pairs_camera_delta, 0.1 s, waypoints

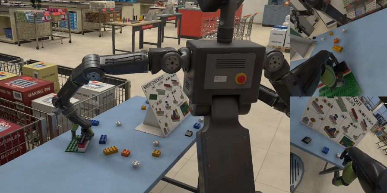R 398 88 1644, -2 94 35, -79 -23 57, 26, tips 16 18 106, 16 76 108, 6 43 74, -10 40 67, -21 39 60. L -299 215 1413, -2 98 22, -100 -3 5, 16, tips 18 -25 107, 18 -67 108, 6 -45 62, -10 -43 56, -22 -42 50. Base. Camera 748, 2 -94 -35

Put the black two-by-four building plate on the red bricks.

R: position x=+1 y=+0 z=+0 grip=+1 thumb thumb_x=+1 thumb_y=-1 thumb_z=+0 index index_x=+0 index_y=+0 index_z=+0 middle middle_x=+0 middle_y=+0 middle_z=+0 ring ring_x=+0 ring_y=+0 ring_z=+0 little little_x=-1 little_y=+1 little_z=-1 | L: position x=+0 y=-1 z=-1 rotation rx=+0.4 ry=+0.0 rz=-0.1 grip=+1 thumb thumb_x=+0 thumb_y=+2 thumb_z=+0 index index_x=+0 index_y=-2 index_z=+0 middle middle_x=+0 middle_y=+1 middle_z=+1 ring ring_x=+0 ring_y=+0 ring_z=+0 little little_x=+1 little_y=+1 little_z=+1 | base forward=+0 left=+0 turn_left=+0.0
